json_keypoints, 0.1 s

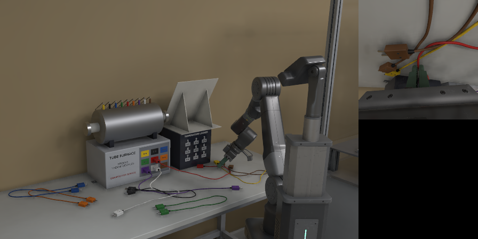R 553 196 22, 20 59 -78, -95 33 0, 3. Base. Camera -1393 466 781, 97 -3 -25, -2 -100 1
{"arm": {"points": [528.9, 125.4, 116.0, 564.1, 192.0, 21.9, 542.3, 199.5, 21.9]}, "base": [0.0, 0.0, 0.000]}

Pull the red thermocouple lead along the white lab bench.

{"arm": {"points": [504.3, 119.0, 114.6, 542.1, 183.4, 20.1, 523.7, 191.1, 20.2]}}
